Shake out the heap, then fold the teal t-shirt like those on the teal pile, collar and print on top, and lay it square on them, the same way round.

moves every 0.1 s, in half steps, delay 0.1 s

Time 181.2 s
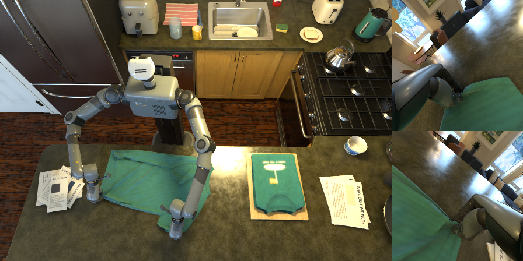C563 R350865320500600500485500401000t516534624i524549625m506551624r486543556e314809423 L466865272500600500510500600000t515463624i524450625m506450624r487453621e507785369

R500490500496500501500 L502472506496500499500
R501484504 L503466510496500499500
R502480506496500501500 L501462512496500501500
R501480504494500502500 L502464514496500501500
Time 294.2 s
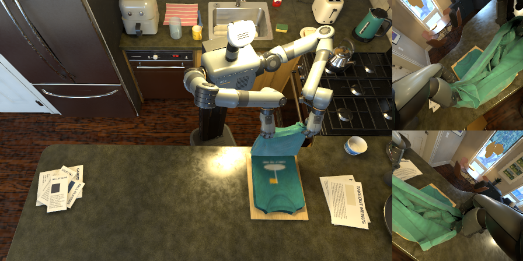C563 R587782384500600500506500400000t521541623i525562624m506551625r486542557e507699387 L640786392501599517506483598000t514460622i524444625m506442626r487453620e662723495

hold
hold
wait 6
R498504501 L500504500
R498510499 L498510499
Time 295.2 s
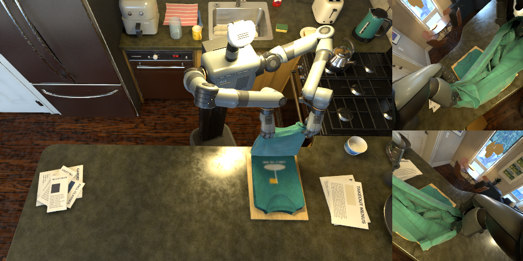C563 R587782384500600500506500400000t521541623i525562624m506551625r486542557e507699387 L640785392501599517506483598000t514460622i524444625m506442626r487453620e662723495

R497516495 L497516497
R496520493 L497520495
R497524490500502500500 L495522491
R498524486 L496524486
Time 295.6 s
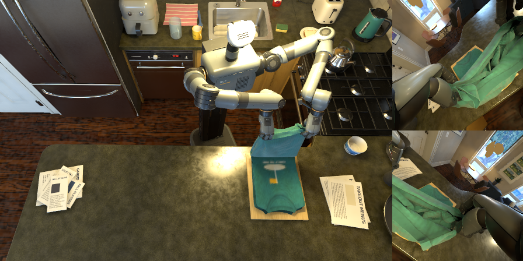C563 R587786383500600500506500400000t521541623i525562624m506551625r486542557e507700386 L640789391501599517506483598000t514460622i524444625m506442626r487453620e663725494

R499522480502504499500 L499522480
R500520475 L501518473
R501518473502504499500 L502516470
R501518473502504499500 L500518471
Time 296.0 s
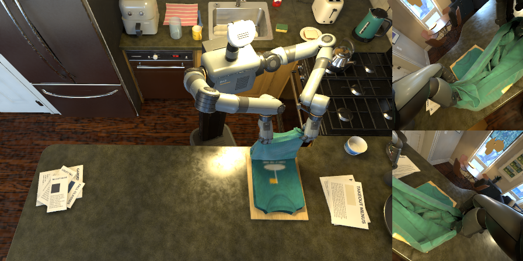C563 R587791379500600501504501400000t521541623i525562624m506551625r486542557e508703384 L639794387501599517506483598000t514460622i524444625m506442626r487453620e667733489

R501520473504504499500 L498518471
R501520475504504499500 L501518473
R500518475502504499500 L501518473
R500520477502504499500e505508497 L499518473501500498500
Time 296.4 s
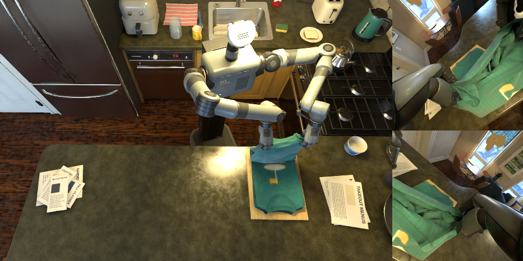C563 R587795373500600504501504400000t521541623i525562624m506551625r486542557e508707382 L640798380501598517506483598000t514460622i524444625m506442626r487454620e669742482

R500520477502504499500 L500518475
R500520475502504499500 L500520475
R500520477502504499500 L500520475500500500500
R500520477504504501500 L500520475
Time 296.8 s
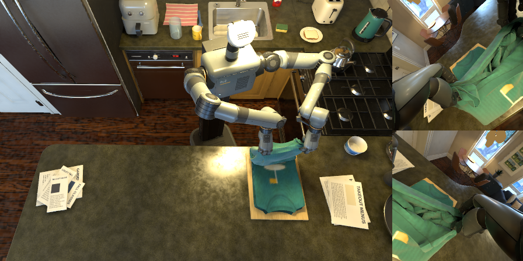C563 R587800368501600505498505400000t521541623i525562624m506551625r486542557e508709381 L640802374502598518506482598000t514460622i524444625m506442626r487454620e669749475

R500520477504504501500 L500518475
R500520477502504499500 L500520475500498500500
R500520475502504499500 L501520475
R500520477502504499500 L500518475502500499500
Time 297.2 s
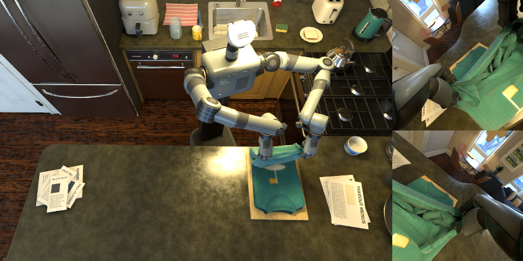C563 R587805363500600508495508400000t521541623i525562624m506551625r486542557e509713379 L640807369501598519505481598000t514460622i524444625m506442626r487454620e669754470

R500522477502504499500 L500520475
R500522475504504499500 L500520475
R500522477504504499500 L500520475
R500520477502504499500 L500520475
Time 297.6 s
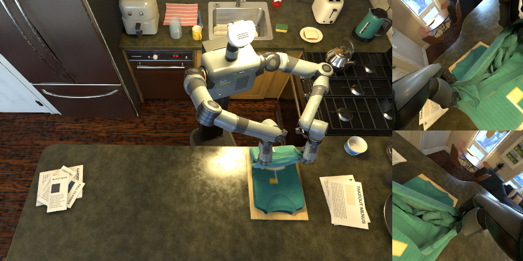C563 R587810357501599510492510401000t521541623i525562624m506551625r486542557e509717377 L640811363501598520505480598000t514460622i524444625m506442626r487454620e667758464

R500520477502504499500 L500520475500498500500
R502520477502504499500 L500520477
R501518479502504499500 L501518479
R500516484502504499500 L501514481500500500500
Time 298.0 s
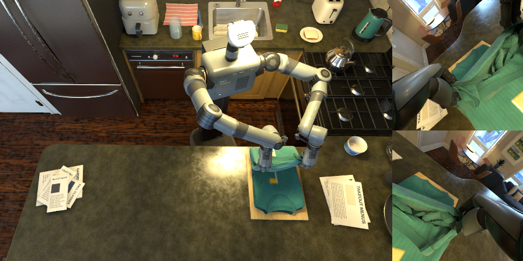C563 R587814352501599512489512401000t521541623i525562624m506551625r486542557e510722376 L640816358501598520504480598000t514460622i524444625m506442626r487454620e665762459

R499512488 L500510485
R500508492 L500508492
R499504496 L499504496
hold
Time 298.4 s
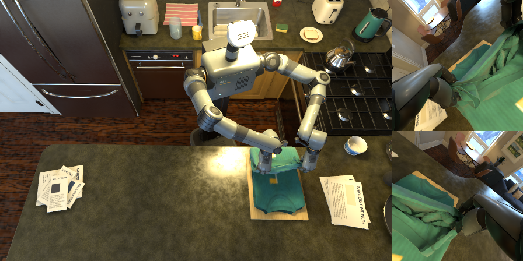C563 R587817349501599513488513402000t521541623i525562624m506551625r486542557e511724375 L640819355501598521504479598000t514460622i524444625m506442626r487454620e664764456

hold
hold
hold
R501502496502502499500 L499502496
R500506492 L500506492502500499500
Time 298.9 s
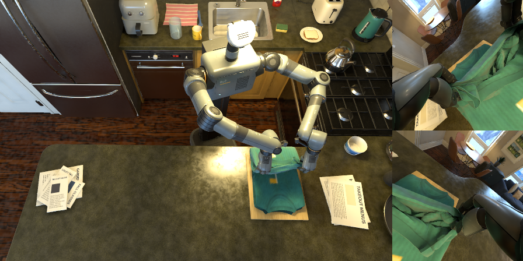C563 R587817349501599513488513402000t521541623i525562624m506551625r486542557e511724375 L640819354501598520504480598000t514460622i524444625m506442626r487454620e664764455

R499510488502502499500 L501510487
R500514484 L499514482
R501518479502502499500 L498516478
R500520477504502499500 L500516475
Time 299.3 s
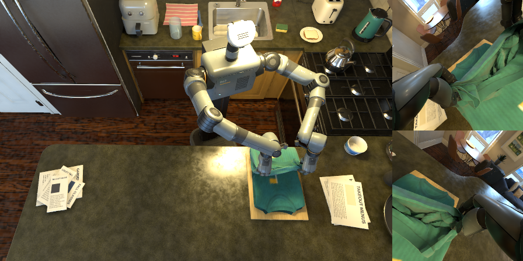C563 R587819346502599514486514402000t521541623i525562624m506551625r486542557e511726375 L640821352501598521504479598000t514460622i524444625m506442626r487454620e663766453

R498520476504502499500 L501518475
R498520476502504499500 L500518475500498500500
R500518477502504499500 L499518473
R500518477 L499518473
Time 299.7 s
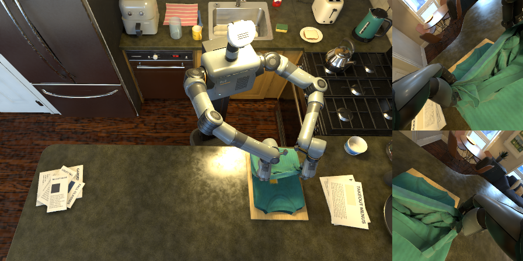C563 R587824341502599517484517403000t521541623i525562624m506551625r486542557e512731374 L640825346501598522504478598000t514460622i524444625m506442626r487454620e660768447

R500518477501502498500 L500518475
R500520475503502497500 L500518475502500499500
R500520475504502499500 L500516475
R500520475502504499500 L499516473
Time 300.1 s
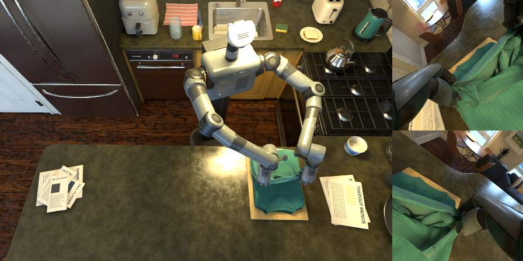C563 R587828336504598519483519403000t521541623i525562624m506551625r486542557e512736373 L640830341501597523503477597000t514460622i524444625m506442626r487454620e656770442

R500520475502504499500 L501518473
R500518477502502499500 L500518475
R500518477502502499500 L500518475499498498500
R500518477502504499500 L500516475
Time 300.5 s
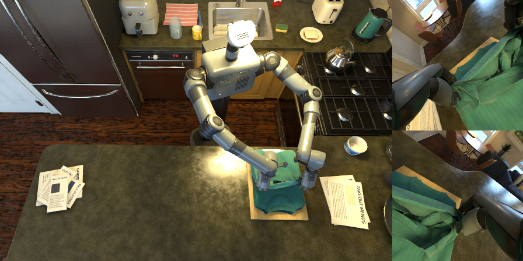C563 R587833331504598521481521404000t521541623i525562624m506551625r486542557e514741373 L640834335500597523503477597000t514460622i524444625m506442626r487454620e652772436

R500520475 L499516473
R500518475499502498500 L499518473500498500500
R500518475499504498500 L501518475
R500518477 L501516473498498501500
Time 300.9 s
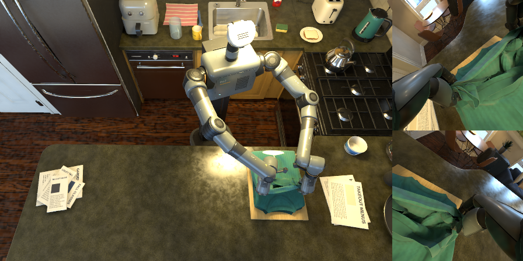C563 R586837325505598522479522405000t521541623i525562624m506551625r486542557e516746374 L640838329501597523502477597000t514460622i524444625m506442626r487454620e646773430

R500520477502502499500 L499516473
R500518475502504499500 L500516475499498498500
R498518478 L501514475499498498500
R499516482 L501514479
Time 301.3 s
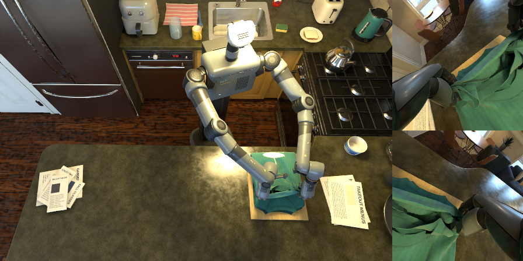C563 R586841320506597523477524406000t521541623i525562624m506551625r486542557e519752375 L640842323500597523500477597000t514460622i524444625m506442626r487454620e639774424

R500512485499502498500 L500510485500498500500
R500506492 L499506490
R499502496498502501500
L499498498498500499500
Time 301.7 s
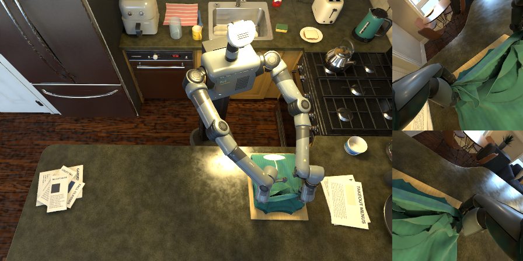C563 R586844317506597523476524406000t521541623i525562624m506551625r486542557e521756377 L640844320500597524499476597000t514460622i524444625m506442626r487454620e633773419

hold
hold
hold
R499500498
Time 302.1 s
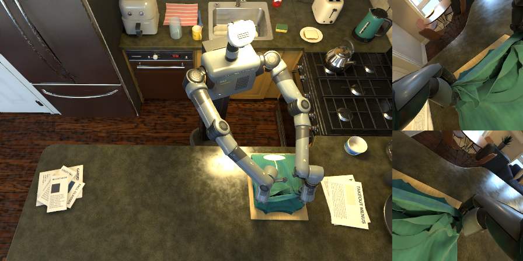C563 R586844317506597522475523406000t521541623i525562624m506551625r486542557e522756377 L640844320500597523499477597000t514460622i524444625m506442626r487454620e633773420

hold
L500500500
hold
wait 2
R499494504 L499496504
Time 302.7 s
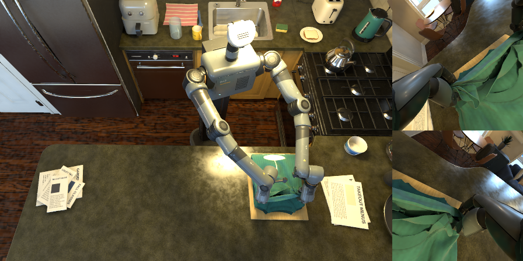C563 R586844317506597522475523406000t521541623i525562624m506551625r486542557e522756377 L640844320500597523499477597000t514460622i524444625m506442626r487454620e634773420

R499488511500498500500 L499490511
R500480516 L501482520
R500474523498498501500 L501476527500502500500e541494530
R500468531496496501500 L500470531e544488532
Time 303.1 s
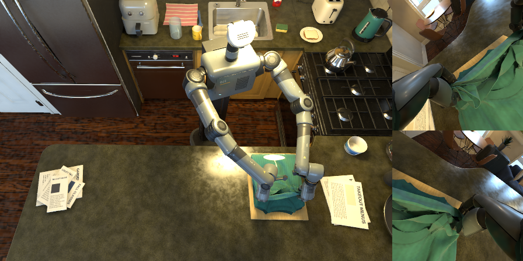C563 R586841319506597522476523405000t521541623i525562624m506551625r486542557e520753376 L640841322501597522499478597000t514460622i524444625m506442626r487454620e638774423

R501464533496494501500 L499468535501502502500
R499464534 L500466537
R499466534499496502500 L499466535502502501500
R501466533499496502500 L499468535
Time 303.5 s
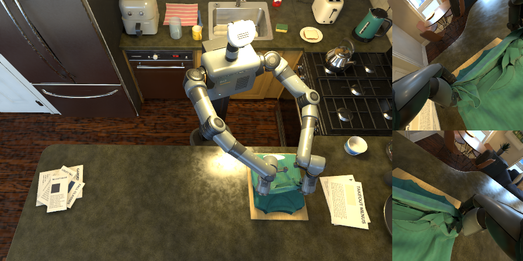C563 R586834326505598519479520404000t521541623i525562624m506551625r486542557e516744374 L640834330501598522501478598000t514460622i524444625m506442626r487454620e647772431

R501466533498496501500 L501466535500502500500
R499464534496496501500 L502468537500502500500
R499466535496494501500 L500468537
R499466535 L500466537502502501500
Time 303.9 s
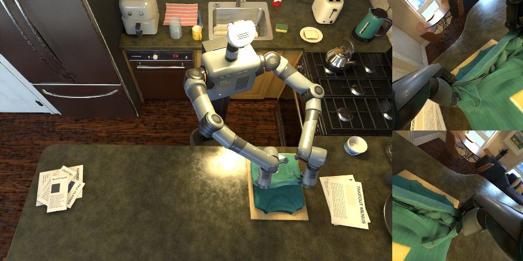C563 R587826333503599517483517403000t521541623i525562624m506551625r486542557e513736373 L640827338501598522502478598000t514460622i524444625m506442626r487454620e654769438

R499466535499496502500 L499468535
R499466534499496502500 L499468534500502500500
R501466533498494501500 L499470535500504500500
R499466534498494501500 L500468537
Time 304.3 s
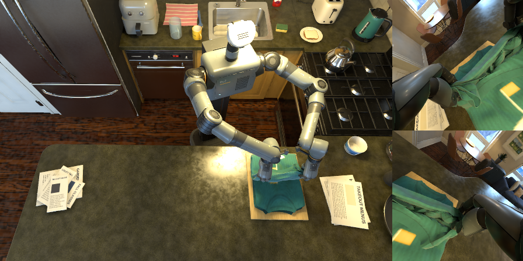C563 R587819341502599515486515402000t521541623i525562624m506551625r486542557e511729374 L640820345501598522503478597000t514460622i524444625m506442626r487454620e659766446

R499468535498496501500 L500468537
R499466535496496501500e496468509 L500468537
R499466534496496501500e497466511 L500468537502500501500e516474529
R499466535498496501500e494470510 L500466537
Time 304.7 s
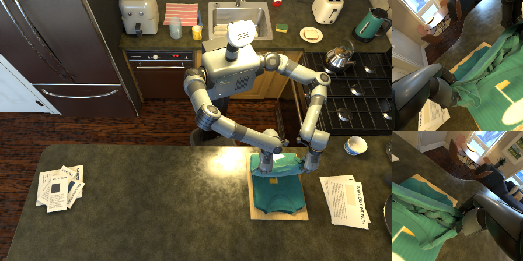C563 R587811348502599512490512401000t521541623i525562624m506551625r486542557e509722375 L640813354501597522504478597000t514460622i524444625m506442626r487454620e663763453

R499466535500494500500e492472508 L498466538
R497466534498494501500e492474508 L498466538502502499500
R497468534498496501500 L500468537
R497468536498496501500 L500468537
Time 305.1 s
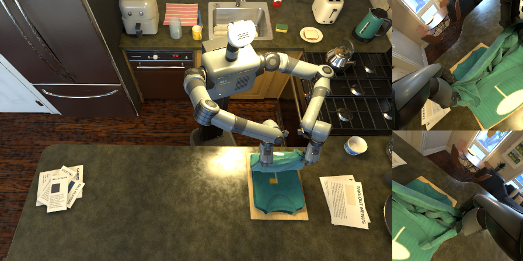C563 R587804356501599511494511401000t521541623i525562624m506551625r486542557e507716378 L640805362502597523505477597000t514460622i524444625m506442626r487454620e667757460

R499466535498496501500 L500470537
R499468535498494501500 L500470537
R497470536499494502500 L500470537502502501500
R498472538499496502500 L498472540
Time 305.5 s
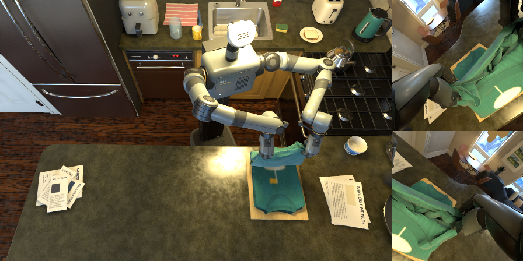C563 R587797364501600509497509400000t521541623i525562624m506551625r486542557e506711380 L640799370501597523505477597000t514460622i524444625m506442626r487454620e669752468

R498472538498496501500 L498474540
R498474538498494501500 L499476542502500499500
R498474540498494501500 L499476542
R498476540498496501500 L499478542502500501500
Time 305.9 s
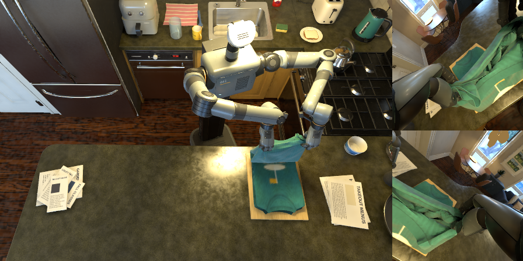C563 R587791372500600508501508400000t521541623i525562624m506551625r486542557e505706382 L640793379502597524506476597000t514460622i524444625m506442626r487454620e669745476

R498478540498496501500 L499482544504500501500
R499480542498496501500 L499482544
R499482542500496500500 L499484544504500499500
R498484538500496500500 L499486542
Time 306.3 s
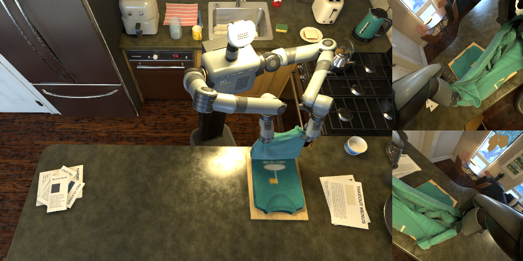C563 R586786381500600506504506400000t521541623i525562624m506551625r486542557e505702384 L640789389501597525506475597000t514460622i524444625m506442626r487454620e668736485

R497486534498496501500 L499488535504500501500
R499490525e505484511 L499490527
R498492517500498500500 L501494518
L500498508
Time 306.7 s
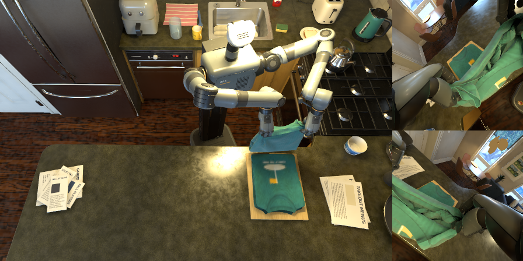C563 R586783388500600505506505400000t521541623i525562624m506551625r486542557e506699387 L639786396502596527506473596000t514460622i524444625m506442626r487454620e664726493

hold
hold
hold
hold
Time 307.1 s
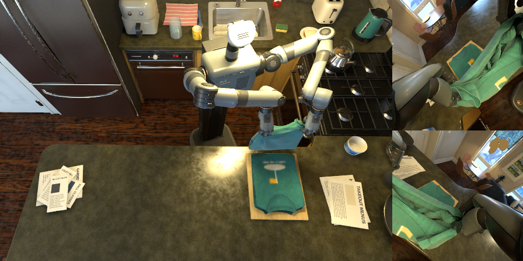C563 R586783388500600506507506400000t521541623i525562624m506551625r486542557e506699387 L639786396501596527506473596000t514460622i524444625m506442626r487454620e663724494

hold
hold
hold
hold
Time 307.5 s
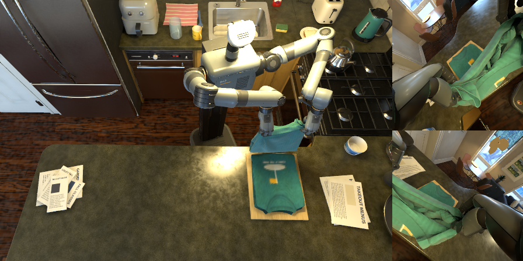C563 R586783388500600506507506400000t521541623i525562624m506551625r486542557e506699387 L639786396501596527506473596000t514460622i524444625m506442626r487454620e663724494

R500500500
hold
hold
hold
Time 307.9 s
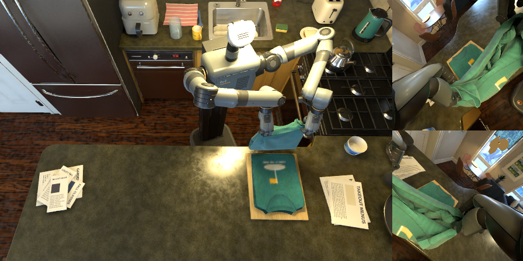C563 R586783388500600506507506400000t521541623i525562624m506551625r486542557e506699387 L639786396501596527506472596000t514460622i524444625m506442626r487454620e663725494

hold
hold
hold
hold
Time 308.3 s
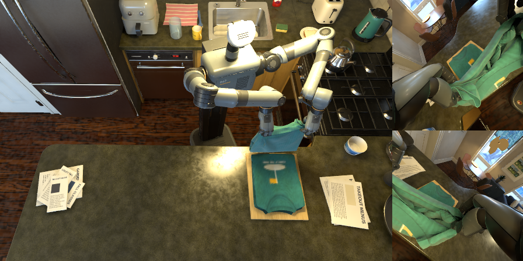C563 R586783388500600506507506400000t521541623i525562624m506551625r486542557e506699387 L639786396501596527506472596000t514460622i524444625m506442626r487454620e663725494

hold
hold
hold
R500506500 L500506500
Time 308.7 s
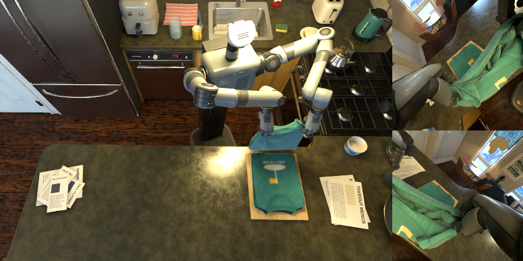C563 R586783388500600506507506400000t521541623i525562624m506551625r486542557e506699387 L639786396501596527506472596000t514460622i524444625m506442626r487454620e663725494

R500512500 L500512500
R500520500 L498520501
R499526498500502500500 L499524496
R499528490500504500500 L499526488499500498500
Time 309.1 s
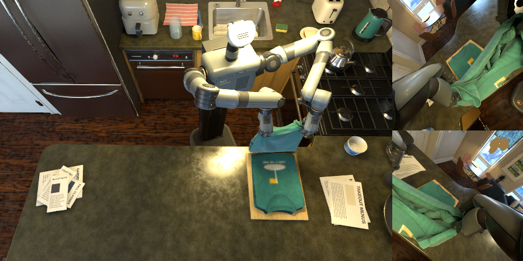C563 R586787388500600506506506400000t521541623i525562624m506551625r486542557e507700386 L639790396501596528506472596000t514460622i524444625m506442626r487454620e664725493

R501528481500504500500 L499526482498500499500
R501526473502504499500 L500524471
R499524467502506499500 L501522465496500501500
R501524465502506499500 L500522463496500499500
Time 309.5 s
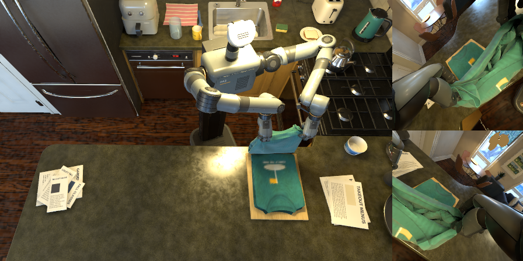C563 R586793384500600506503506400000t521541623i525562624m506551625r486542557e509703385 L639795391501596526506474596000t514460622i524444625m506442626r487454620e666733489

R500526469502504499500 L501524465
R498526471502504499500 L499522467498500499500
R501524473502504499500 L498524471498500501500
R501524473502504499500 L500524471
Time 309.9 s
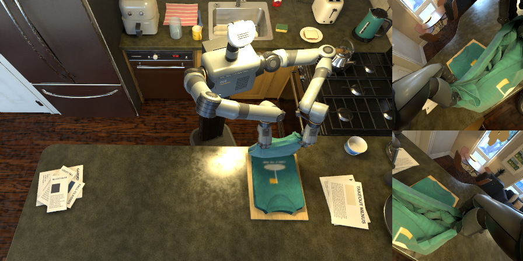C563 R586799377500600508499508400000t521541623i525562624m506551625r486542557e509707382 L640801383502597525505475597000t514460622i524444625m506442626r487454620e669743482

R498526471502506499500 L500524471
R500526471502506499500 L500524471
R501526473502504499500 L500526469498498499500
R498526471502504499500 L500524469
